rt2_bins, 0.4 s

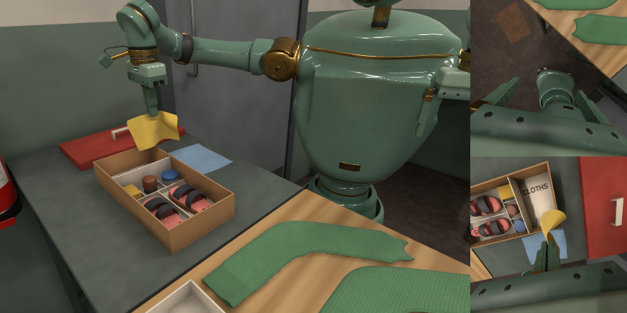R 418 -499 162, 0 1 -100, -44 -90 -1, 2. L 370 162 183, 0 0 -100, 0 -100 0, 110. Base. Camera 1007 -47 414, -82 -32 -47, -36 93 0

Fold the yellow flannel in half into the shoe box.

0 137 74 126 128 128 130 255 128 128 128 128 128 128 0 128 128 128
